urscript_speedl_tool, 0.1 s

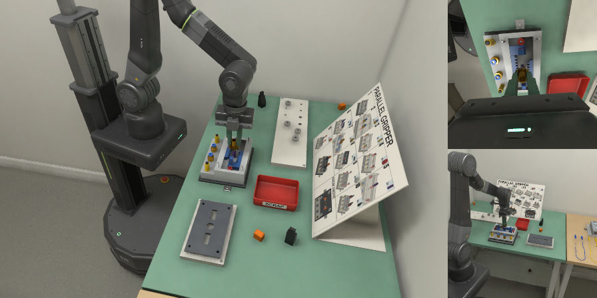R 29 662 751, 0 100 0, 98 0 -19, 18. Base. Camera 774, 0 68 73, 100 1 0

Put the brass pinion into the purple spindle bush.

speedl(in_tool([0.000, 0.001, 0.011, 0.00, 0.00, 0.00]), a=5)
rq_move(255)
set_base([0.000, 0.000, 0.00])
